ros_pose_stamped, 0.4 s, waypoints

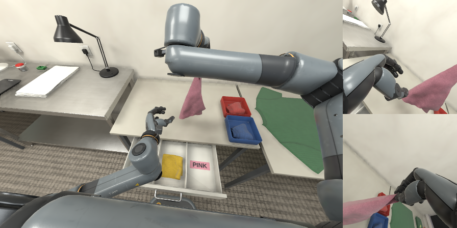R 573 -61 1257, 19 -40 -90, 95 -16 27, 0, tips 17 41 124, 24 52 125, 6 47 124, -14 43 57. L 453 62 1087, 72 -60 -35, -64 -77 0, 41, tips 17 -18 124, 26 -75 125, 6 -75 125, -13 -40 67. Base. Head 6 50. Camera 127 8 1485, 64 7 -77, 10 -99 0
right_pose: {position: {x: 0.5726, y: -0.0606, z: 1.2569}, orientation: {x: 0.759, y: 0.611, z: -0.053, w: 0.219}}
right_gripper: {position: 0.0000}
right_thumb: {thumb_x: 0.0166, thumb_y: 0.0407, thumb_z: 0.1239}
right_index: {index_x: 0.0239, index_y: 0.0516, index_z: 0.1252}
right_middle: {middle_x: 0.0056, middle_y: 0.0474, middle_z: 0.1242}
right_ring: {ring_x: -0.0135, ring_y: 0.0426, ring_z: 0.0566}
left_pose: {position: {x: 0.4526, y: 0.0616, z: 1.0872}, orientation: {x: 0.771, y: -0.280, z: 0.537, w: 0.196}}
left_gripper: {position: 0.0408}
left_thumb: {thumb_x: 0.0166, thumb_y: -0.0181, thumb_z: 0.1238}
left_index: {index_x: 0.0261, index_y: -0.0753, index_z: 0.1247}
left_middle: {middle_x: 0.0056, middle_y: -0.0755, middle_z: 0.1246}
left_ring: {ring_x: -0.0131, ring_y: -0.0403, ring_z: 0.0666}
base: {forward: 0.0000, left: 0.0000, turn_left: 0.000}
head: {pan: 0.104, tilt: 0.874}

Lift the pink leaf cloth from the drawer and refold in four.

right_pose: {position: {x: 0.5727, y: -0.0606, z: 1.2582}, orientation: {x: 0.826, y: 0.518, z: -0.063, w: 0.212}}
right_thumb: {thumb_x: 0.0192, thumb_y: 0.0618, thumb_z: 0.1155}
right_index: {index_x: 0.0229, index_y: 0.0395, index_z: 0.1204}
right_middle: {middle_x: 0.0056, middle_y: 0.0395, middle_z: 0.1194}
right_ring: {ring_x: -0.0134, ring_y: 0.0426, ring_z: 0.0565}
left_pose: {position: {x: 0.4470, y: 0.0524, z: 1.0854}, orientation: {x: 0.778, y: -0.252, z: 0.548, w: 0.175}}
left_gripper: {position: 0.0410}
left_thumb: {thumb_x: 0.0167, thumb_y: -0.0178, thumb_z: 0.1238}
left_index: {index_x: 0.0259, index_y: -0.0755, index_z: 0.1248}
left_middle: {middle_x: 0.0056, middle_y: -0.0755, middle_z: 0.1245}
left_ring: {ring_x: -0.0133, ring_y: -0.0403, ring_z: 0.0667}
base: {forward: 0.0002, left: 0.0000, turn_left: 0.000}
